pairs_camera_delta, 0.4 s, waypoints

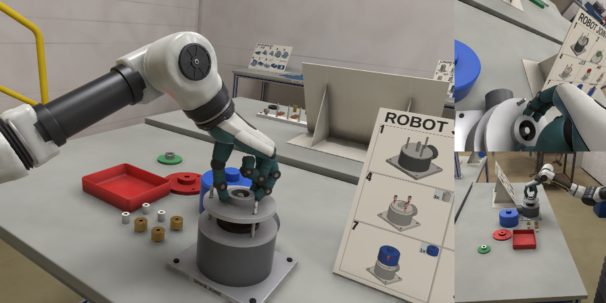R 21 63 573, -7 94 34, 94 -5 35, 38, tips 15 20 124, 24 73 126, 6 73 125, -10 42 57, -22 42 51. Base. Camera 387, 8 -94 -33

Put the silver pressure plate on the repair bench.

position x=+0 y=-12 z=-6 grip=-15 thumb thumb_x=+2 thumb_y=+28 thumb_z=-8 index index_x=-2 index_y=-15 index_z=-3 middle middle_x=+0 middle_y=-13 middle_z=-4 ring ring_x=+0 ring_y=+0 ring_z=+0 little little_x=+1 little_y=-1 little_z=+0 | base forward=+0 left=+0 turn_left=+0.0
